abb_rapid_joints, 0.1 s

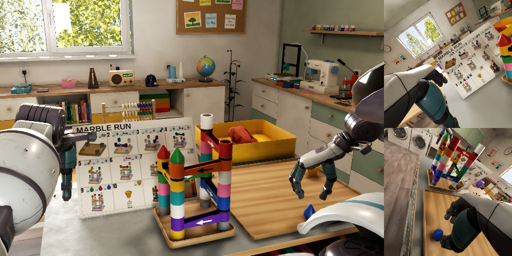R joints 127 79 -85 134 86 -57 13, 575 -231 94, 0 0 -100, 71 71 0, 44, tips 21 26 153, 34 90 154, 9 90 154. L joints 116 74 -63 101 81 -59 12, 807 445 205, 20 -6 -98, -94 26 -21, 119, tips 22 14 152, 30 -130 154, 6 -130 154. Torso joints 272. Camera -97 578 604, 83 -47 -29, -49 -87 1
T_ROB_R: MoveAbsJ [127.3,78.5,-85.3,134.2,86.1,-57.3,12.8], vmax, fine, tool0;
T_ROB_R: g_MoveTo 44.0;
T_ROB_R: Set_thumb [21.2,25.6,152.7];
T_ROB_R: Set_index [33.6,90.1,154.3];
T_ROB_R: Set_middle [9.1,89.9,154.2];
T_ROB_L: MoveAbsJ [116.1,73.7,-62.7,100.5,80.9,-59.3,12.1], vmax, fine, tool0;
T_ROB_L: g_MoveTo 119.0;
T_ROB_L: Set_thumb [21.5,13.6,151.9];
T_ROB_L: Set_index [29.9,-129.6,153.6];
T_ROB_L: Set_middle [5.8,-130.1,154.5];
Set_torso [272.2];

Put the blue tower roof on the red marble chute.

T_ROB_R: MoveAbsJ [126.3,78.8,-85.7,134.4,85.0,-56.4,12.8], vmax, fine, tool0;
T_ROB_R: g_MoveTo 44.8;
T_ROB_R: Set_thumb [21.3,26.1,152.7];
T_ROB_R: Set_index [33.6,90.0,154.2];
T_ROB_R: Set_middle [9.0,90.5,154.2];
